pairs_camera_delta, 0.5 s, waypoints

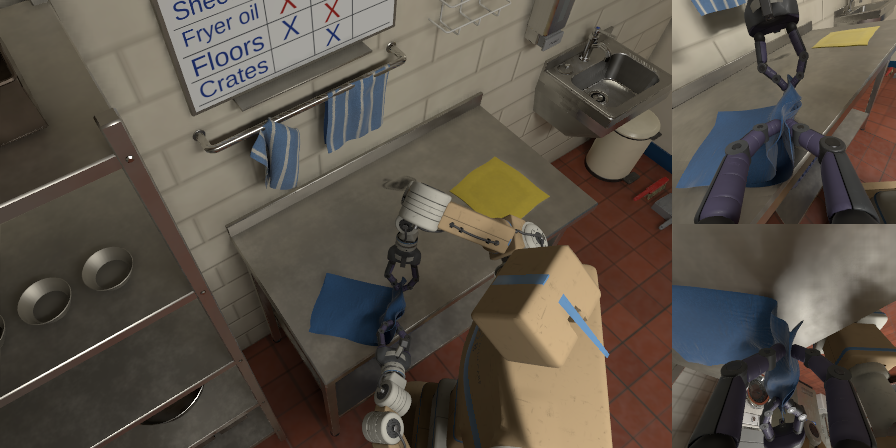R 185 181 1489, -5 83 56, 98 15 -14, 2, tips 0 -6 146, 0 13 146. L 158 279 1405, 10 -57 81, 97 25 6, 0, tips 0 7 147, 0 -9 149. Camera 2299, -3 -56 -83

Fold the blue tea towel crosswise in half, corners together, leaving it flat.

R: position x=+28 y=+16 z=+21 rotation rx=-1.8 ry=-0.2 rz=+0.2 grip=-2 thumb thumb_x=+0 thumb_y=+12 thumb_z=-5 index index_x=+0 index_y=-16 index_z=-7 | L: position x=+39 y=+24 z=+27 rotation rx=+2.1 ry=-3.2 rz=+5.0 thumb thumb_x=+0 thumb_y=-31 thumb_z=-20 index index_x=+0 index_y=+44 index_z=-32
